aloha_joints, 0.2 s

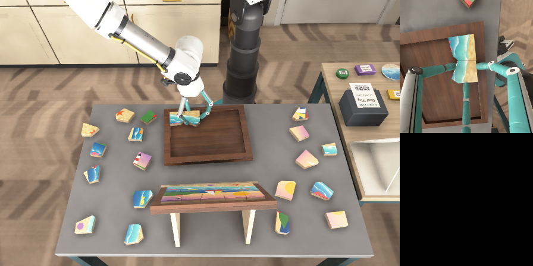R joints 4 101 -52 134 -120 49 117, 175 -365 852, 0 0 -100, -40 91 0, 49, tips 0 -32 199, 27 15 199, -26 15 199. Torso joints 451. Base. Camera 767 -687 1734, -48 29 -83, 53 85 -2
[0.067, 1.758, -0.900, 2.347, -2.096, 0.863, 2.036, 0.28, 0.000, -0.032, 0.199, 0.027, 0.015, 0.199, -0.026, 0.015, 0.199, 0.451, 0.000, 0.000, 0.000]

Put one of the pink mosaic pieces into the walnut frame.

[0.065, 1.761, -0.902, 2.350, -2.099, 0.859, 2.030, 0.20, 0.000, -0.022, 0.197, 0.016, 0.007, 0.196, -0.015, 0.008, 0.196, 0.451, 0.000, 0.000, 0.000]
